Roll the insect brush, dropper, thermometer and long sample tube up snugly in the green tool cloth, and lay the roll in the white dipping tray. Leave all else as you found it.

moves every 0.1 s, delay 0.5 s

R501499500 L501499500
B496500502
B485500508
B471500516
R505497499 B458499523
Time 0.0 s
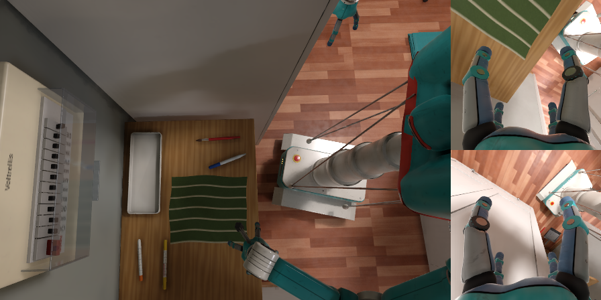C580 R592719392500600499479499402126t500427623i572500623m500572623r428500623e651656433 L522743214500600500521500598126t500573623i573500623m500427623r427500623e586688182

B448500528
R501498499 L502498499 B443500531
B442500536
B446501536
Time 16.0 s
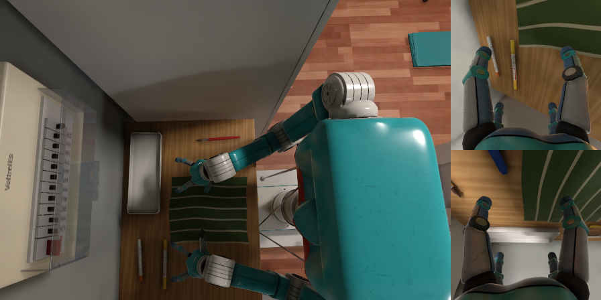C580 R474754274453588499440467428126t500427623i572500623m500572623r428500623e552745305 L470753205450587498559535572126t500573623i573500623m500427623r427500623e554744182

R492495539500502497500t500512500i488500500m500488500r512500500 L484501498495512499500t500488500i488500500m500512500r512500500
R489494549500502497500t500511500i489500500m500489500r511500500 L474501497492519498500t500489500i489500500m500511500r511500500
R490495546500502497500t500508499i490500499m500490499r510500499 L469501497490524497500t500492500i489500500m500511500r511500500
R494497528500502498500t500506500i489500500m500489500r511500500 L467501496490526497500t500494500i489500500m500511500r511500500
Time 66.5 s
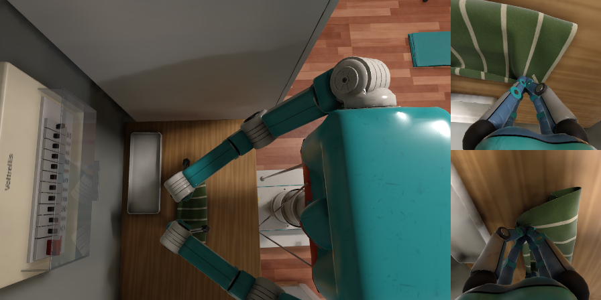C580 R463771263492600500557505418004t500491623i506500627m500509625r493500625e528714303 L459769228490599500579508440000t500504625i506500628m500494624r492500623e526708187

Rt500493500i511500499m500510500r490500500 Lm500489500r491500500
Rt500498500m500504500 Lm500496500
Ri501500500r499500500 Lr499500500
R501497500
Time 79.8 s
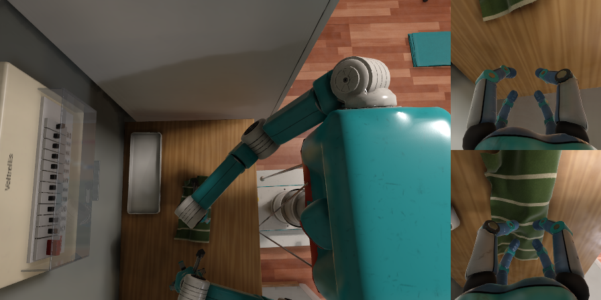C580 R477764245501600500570499429035t500475623i524500622m500524622r476500622e529712296 L468755192479598494590522539045t500529623i529500623m500470623r470500623e545723170

Rt500501500
Rt500498501i503500501m500503501r497500501
Ri504500502r497500502 L500498500500501500500
Rm500503501r497500502 L500499501500503500500
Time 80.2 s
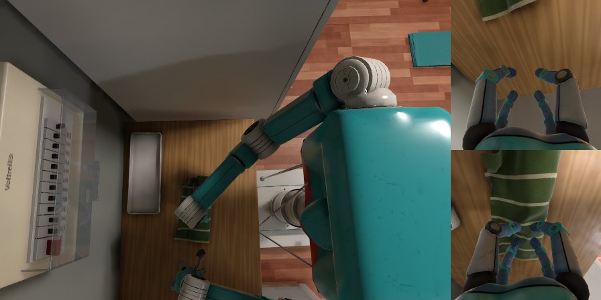C580 R477764245501600500570499429025t500481622i518500622m500519622r482500621e529712296 L468755192479598494590522539045t500529623i529500623m500470623r470500623e545723170

Rm500501501 L500500502501506500500
L500501503502510499500e502501502
L500503503502513499500
L500504505502515500500e503501502
L500504505502518500500e503502502
L500505506503521501500e503502502
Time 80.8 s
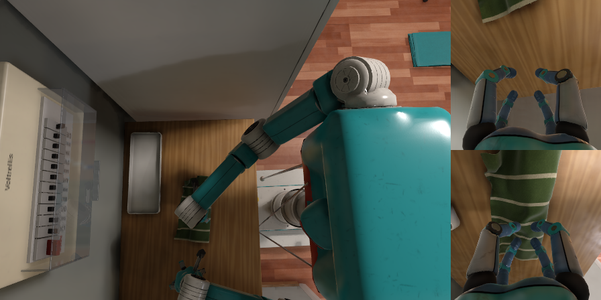C580 R477764245501600500570499429028t500479623i520500623m500521622r480500623e529712296 L468755192479598495591522536045t500529623i529500623m500470623r470500623e545723170

L500505507504523502500e503501501
L499505508504524503500e503501502
L499505508504526504500e503501502
L499506508504527505500e503502502
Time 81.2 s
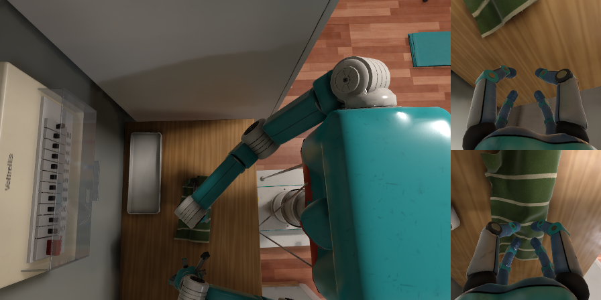C580 R477764245501600500570499429028t500479623i520500623m500521623r479500623e529712296 L467757194479598502596520517045t500529623i529500623m500470623r470500623e546723170

L499505508505528507500e504502501
L499505508505529509500e504502501
L498504508505528511500e504502502
L498504508504528512500e504502502
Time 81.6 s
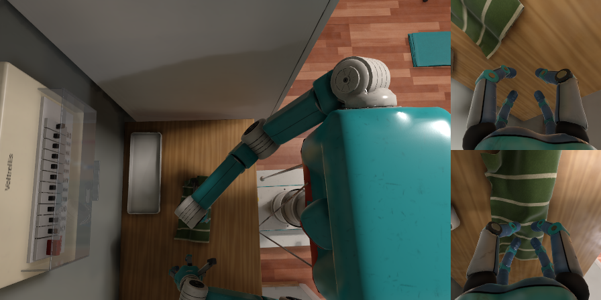C580 R477764245501600500570499429028t500479623i520500623m500521623r479500623e529712296 L467760197479597515596523484045t500529623i529500623m500470623r470500623e547724171

L498504507504527513500e504501502
L497502507504526515500e504501502
L497502506504525517500e505502502
R501499500 L497501505503523517500e505502502
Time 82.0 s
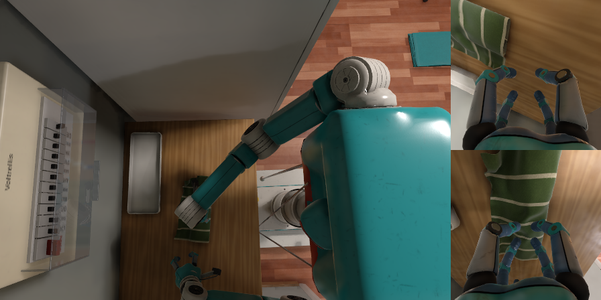C580 R478764245501600500570499429028t500479623i520500623m500521623r479500623e529712296 L466763201479593531579535449045t500529623i529500623m500470623r470500623e549724172

L497501504502521517500e504502502
L497500503501519518500e504502502
L497500502501517518500e504501502
L497499502501515517500
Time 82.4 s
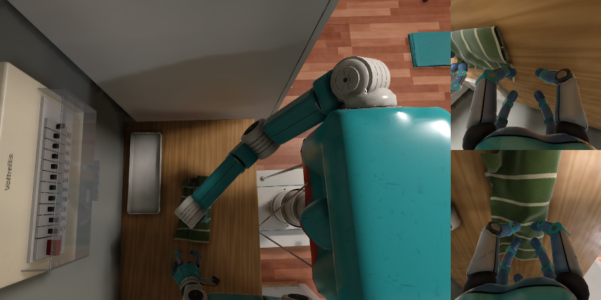C580 R477764245501600500570499429028t500479623i520500623m500521623r479500623e529712296 L465765205475585546544552427045t500529623i529500623m500470623r470500623e550725173

L498499501500513516500e503501501
L498500500499511514500
L498499500500509513500e502501503
L498499499499507512500
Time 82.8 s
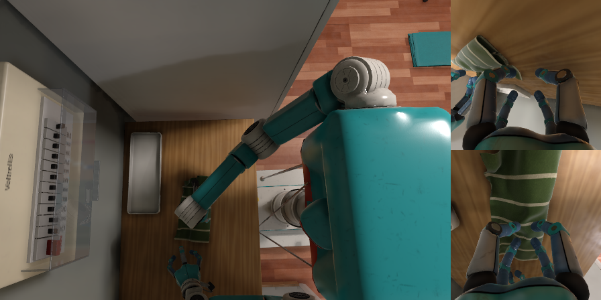C580 R478765245501600500570499429028t500479623i520500623m500521623r479500623e529713296 L464766207470576557506561421045t500529623i529500623m500470623r470500623e552726173

L498498500499506509500e502501502
L499498499499505507500
L499498500500503505500
L500499500500501503500
